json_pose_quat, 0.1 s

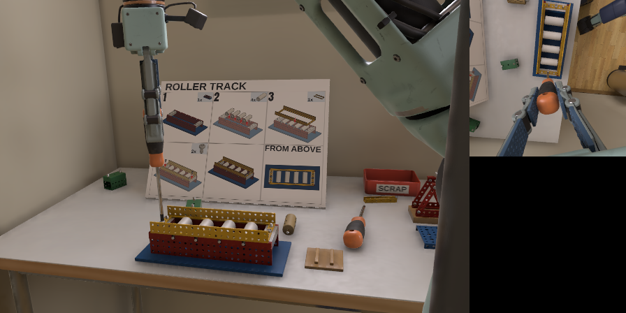R 479 267 223, 0 0 -100, -100 8 0, 31. Base. Camera -208 274 347, 95 -19 -26, -21 -98 -3
{"arm": {"position": [0.479, 0.267, 0.223], "rotation": [0.002, 0.677, -0.736, -0.001], "gripper": 0.031}, "base": [0.000, 0.000, 0.000]}

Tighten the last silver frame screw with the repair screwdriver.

{"arm": {"position": [0.479, 0.267, 0.231], "rotation": [0.002, 0.703, -0.711, 0.000], "gripper": 0.022}}
